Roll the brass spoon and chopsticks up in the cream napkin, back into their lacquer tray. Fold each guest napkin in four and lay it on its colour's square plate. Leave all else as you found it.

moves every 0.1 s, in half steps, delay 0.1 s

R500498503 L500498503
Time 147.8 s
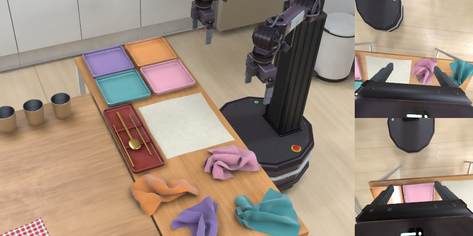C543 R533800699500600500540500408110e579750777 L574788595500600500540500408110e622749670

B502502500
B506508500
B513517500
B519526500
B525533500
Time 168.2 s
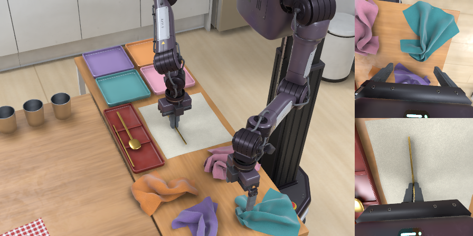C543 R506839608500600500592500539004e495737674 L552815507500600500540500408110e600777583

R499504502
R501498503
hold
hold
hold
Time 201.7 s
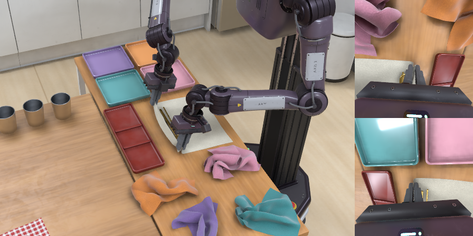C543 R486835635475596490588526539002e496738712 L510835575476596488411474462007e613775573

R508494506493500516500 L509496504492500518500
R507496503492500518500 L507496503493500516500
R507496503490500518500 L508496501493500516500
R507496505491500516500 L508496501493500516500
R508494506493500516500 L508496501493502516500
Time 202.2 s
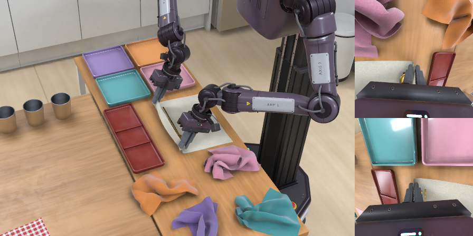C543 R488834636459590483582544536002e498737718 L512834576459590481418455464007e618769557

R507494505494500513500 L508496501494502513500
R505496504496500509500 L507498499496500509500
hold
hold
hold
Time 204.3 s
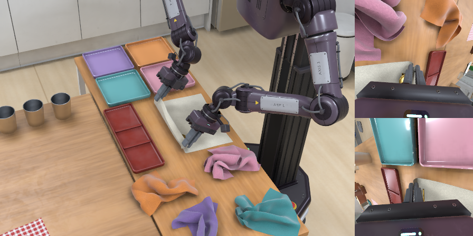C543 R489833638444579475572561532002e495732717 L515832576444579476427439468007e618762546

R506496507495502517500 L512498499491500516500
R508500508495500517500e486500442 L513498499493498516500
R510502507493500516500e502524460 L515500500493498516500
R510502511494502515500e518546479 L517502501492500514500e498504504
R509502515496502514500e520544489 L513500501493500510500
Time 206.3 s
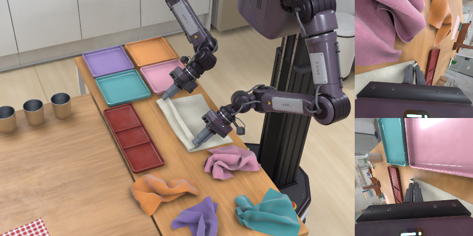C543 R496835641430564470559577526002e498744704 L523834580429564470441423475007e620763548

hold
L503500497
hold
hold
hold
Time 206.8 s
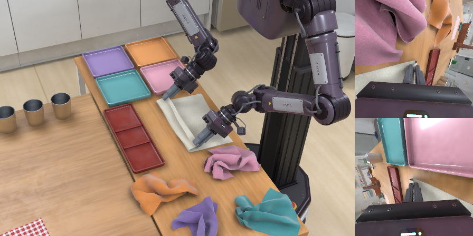C543 R496835641430564470559577526002e499745704 L524834580429564469441423475007e620763548

R502498501500500500500 L502498501500500500500
hold
hold
hold
R502498501 L502498501500500500500
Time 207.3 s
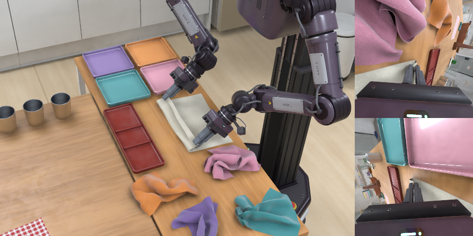C543 R496835641430564470559577526002e499745704 L524834580429564470441423475007e620763548

hold
hold
hold
hold
R502500501500500500516 L502500501500500500513
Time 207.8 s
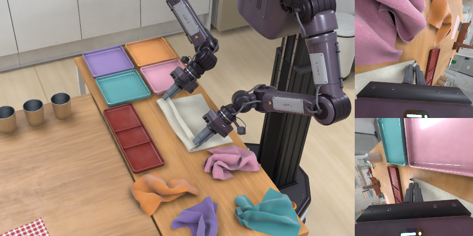C543 R497835641430564470559577526002e499745704 L524834580429564470441423475007e620763548

hold
hold
hold
R502498501
hold
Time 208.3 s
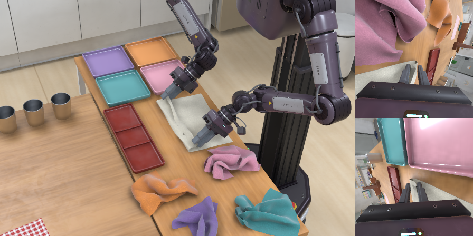C543 R496835641430564470559576526018e499745705 L524834580429564470441423475020e620763548

R505498502 L505500502
R514500508e507508503 L513502506501498498500
R523500512501502498500e512516507 L522500510502498496500
R531500514503502497500e518520510 L529496515502500496500
R537494514502500495500e519518517 L532494516501500494500
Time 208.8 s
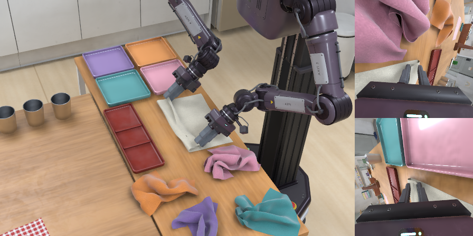C543 R500835643430565471560576526018e500747705 L527834581431565470440424474020e621763548

R538490512503500493500e517512525 L533490514501500492500
R536486513506500487500e513500541 L533488514506500485500
R534482513510500478500e508482562 L533484514510500478500
R532480512511500474500e513476580 L531480514511500474500
R532476512509500474500e523474587 L531476514512500473500
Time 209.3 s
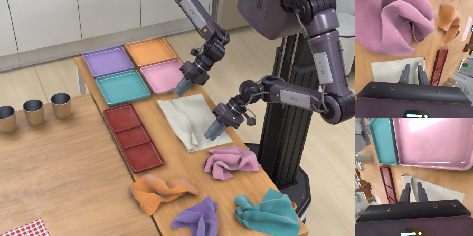C543 R509832646440576476570565531018e504748715 L536831585441576474430435470020e625761547

R530478511509500475500 L527478512510500476500
R522482510508500482500 L522484510507500484500
R514488508505500489500 L515490506505500489500
R507494505
hold
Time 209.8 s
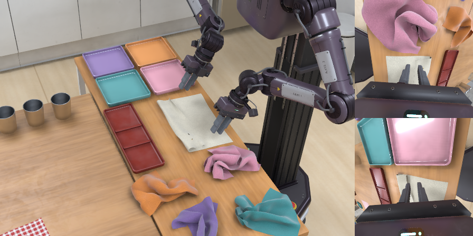C543 R515827649454587481580550534018e510743732 L541827588455587480420450466020e627757543

hold
hold
R512504499502500495524 L507502503502500495522
R517506501503502488500 L512506503505500489500
R520508504505504485500 L514508504506500485500
R523508503505502483500e565526531 L515508506507500484500
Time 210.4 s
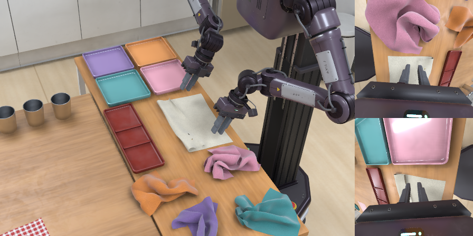C543 R516828649458589483582546534018e515744736 L542828588458589482418454465020e628756543

R523508503508502482500e577538523 L515508506508500482500
R523508503509502480500e593550512 L515510505509502480500
R522510505507504479500 L518510504509502480500
R524510506508504477500 L521510503509500480500
R525510507510504476500 L521512503510500478500
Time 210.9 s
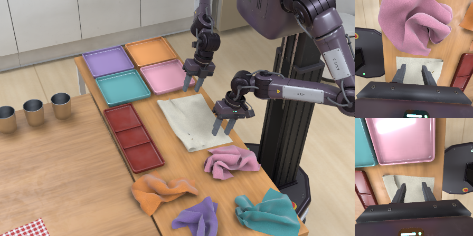C543 R522830649474596490590528534042e537755741 L546830589475596489411473463042e640760558

R525512509510504476500 L519512502510500476500
R523514508510506476500 L517510501509500475500
R521518507508504482500 L516516503507502479500
R517524505505502489500 L514524502505502489500
R508524501502500495500 L508524501502500495500
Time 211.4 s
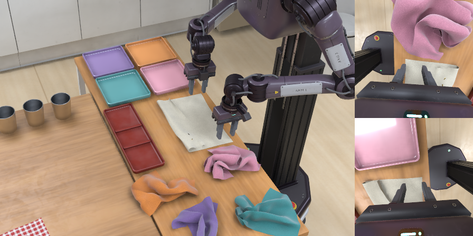C543 R529834651496600498595505532042e573769724 L551834590496600498408495462042e642767585

R504520500 L504518502
R502512501 L502510501
hold
hold
hold
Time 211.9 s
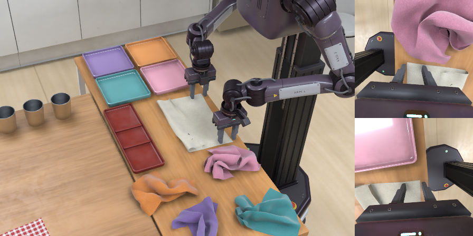C543 R530839652498600499595502532042e570769725 L552839590498600499408498462042e642767587

hold
hold
R500502500 L502502501
R502504501 L502504501
R502504501 L500506500
L500506500
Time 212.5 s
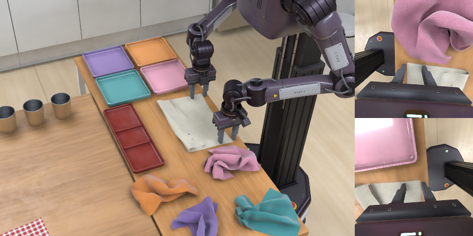C543 R530839652498600499595502532042e570769725 L552839590498600499408498462042e642767586

R502506501
R500504500500500500496 L502506501500500500496
L500506500
R498504499500500500491 L498504499500500500491
R496504498 L496504498
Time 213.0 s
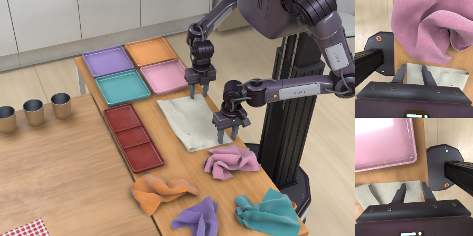C543 R530839652498600499595502532042e569769725 L552839590498600499408498462042e641767586

R495504498500500500487 L495504498500500500489
R496504500 L496504498
R496504500500500500496 L498504499500500500496
R496504500 L496504498
R496504500501500498495 L497504497501500498495
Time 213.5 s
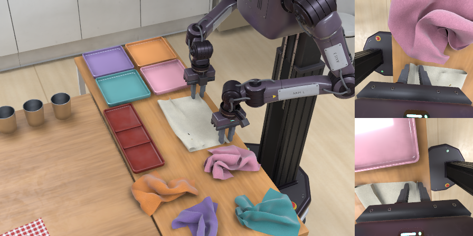C543 R529839651497600499595503532025e569769724 L551839590498600499408497462025e641768586

L497504497
R498504499500500500496 L498504499500500500496
R496504498 L496504498
R496504498501500498496 L499506497500500500496
R496504500 L497504497
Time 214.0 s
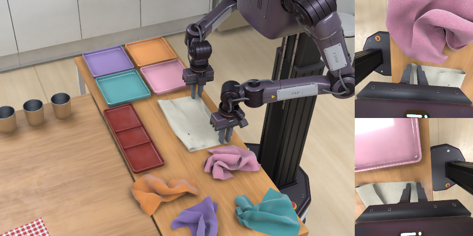C543 R528839651497600499595503532016e569770723 L550839589498600499408497462016e640768587

R497504501500500500497 L499504497501500498497
R497504501 L497506497
R496504500500500500497 L496506498500500500496
R496504500 L496504498
R496504500 L499506497500500500495
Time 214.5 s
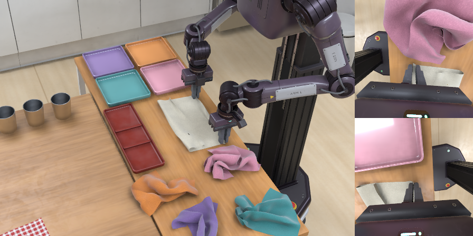C543 R527839650498600499595502532002e570770722 L549839589498600499408497461004e638769588

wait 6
L500506500
hold
L502504501
hold
hold
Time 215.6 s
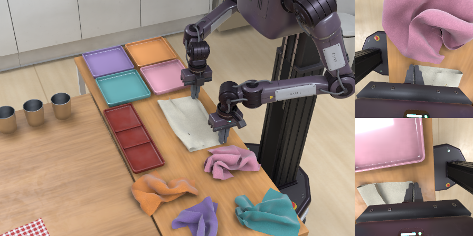C543 R526839650498600499595502532002e570771721 L548839588498600499408497461002e638769588

hold
hold
hold
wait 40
Re512498503
Re523494503
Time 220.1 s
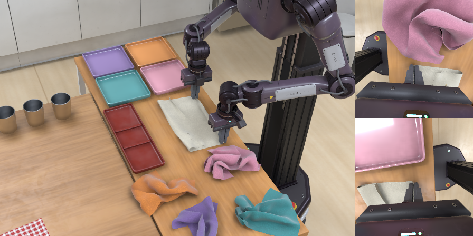C543 R526839650498600499595502532002e570771721 L548839588498600499408497461002e638769588

Re522492505 L503506499
Re516492507
Re515494506
Re513494506
Re511494505
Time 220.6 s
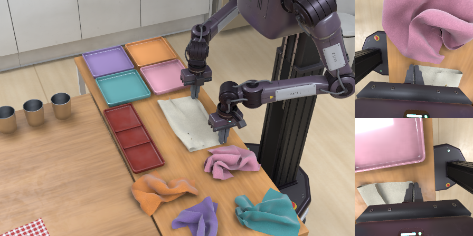C543 R526839650498600499595502532002e576769721 L548839588497600499408497461002e638769588

hold
Re507496505 L500504500
R497494501500498504500 L500496500497500501500
R496482500499496508500 L498486499497500507500
R492468499496494514500 L494474499494500513500
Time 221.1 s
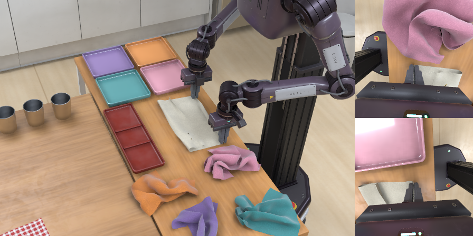C543 R525838650496600499594504533002e578768723 L548839588496600498408496461002e638769587

R492462499494492515500 L492466499494500513500
R490460498494492515500 L491464496494500513500
R487462494495492511500 L488466497494498513500
R481464494497496507500 L483468495496500509500
R479466493498500505500 L480470491
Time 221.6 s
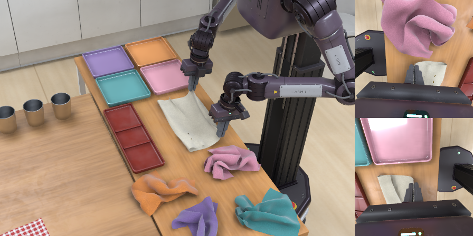C543 R522828649484599493591517538002e570764733 L545830587485599492409483461002e642766576

R478468495 L478472490498500504500
R476472494501500503500 L477474492
R474474491499500502500 L475476491499500502500
R468476488 L472478490
R468480488502500495500 L472482490502500496500
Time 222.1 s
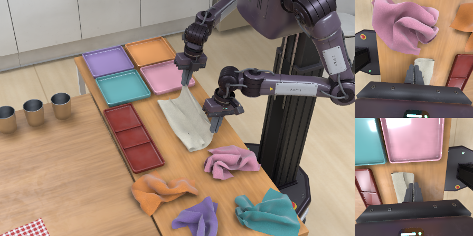C543 R515820647482598492590519538002e573767727 L538823585483598492410481462002e638768578

R468484488507500490500e511528426 L474486489505500489500
R470486489507500488500 L474488489506500487500
R469488491506500487500 L475490491506498487500
R470492489506500487500 L474490491504498486500
R468494488506500487500 L473492488505500485500
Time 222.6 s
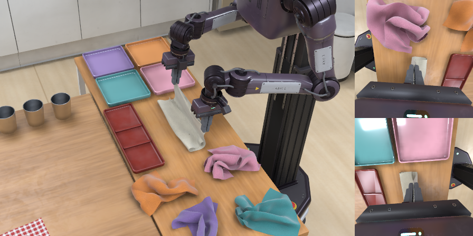C543 R506816643493600497592508539002e576774707 L530819582493600497409492460002e625774590

R468494488506500485500 L473498488506502485500
R468496488507500484500 L474502491506500485500
R468502488509500484500 L474504491505500483500
R470508489509500484500 L472506490508500482500
R470510489507500484500 L474508491508500482500
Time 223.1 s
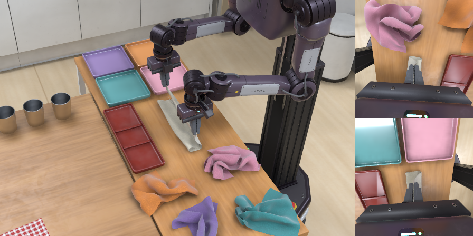C543 R497816640508600504592491539002e566777690 L522820579509600503408509461002e607777594

R472510490507500484500 L475510493507500484500
R472512490508500482500 L476510494507500484500
R474516491508500482500 L479510493507500484500
R474518491506500485500 L479514493507500484500
R475522491506500487500 L479518493506500485500
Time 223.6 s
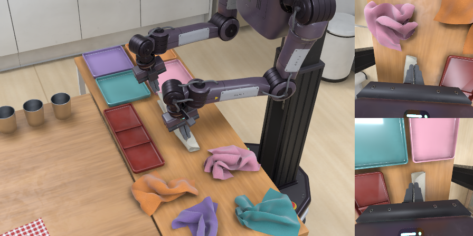C543 R488820637525596511588473538002e552776679 L515823576525596510411527462002e591776593

R479524493506500487500 L483520495504500486500
R481526494506500487500 L485520494504500486500
R483528495506500487500 L487522494506500487500
R483530495506500487500 L488524497506498487500
R486532496504500491500 L491528496504498491500
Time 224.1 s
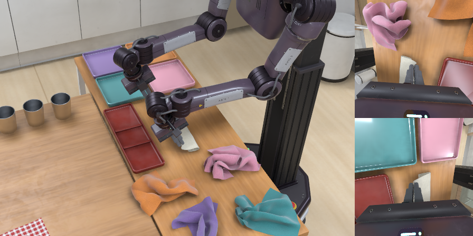C543 R482828635538591517584459536002e540772673 L510829575538591515416541464002e578772589

R491532496503500493500 L493530495503500493500
R496526498502500495500 L497524497502500495500
R498516499502500496500 L498516499502500496500
L502508501
R502500501
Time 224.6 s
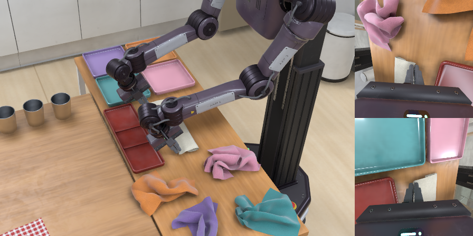C543 R480835634544588519581452534002e532768670 L508836574544588518419548465002e571769586

hold
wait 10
R502498501500500500516 L502498501500500500516
hold
hold
hold
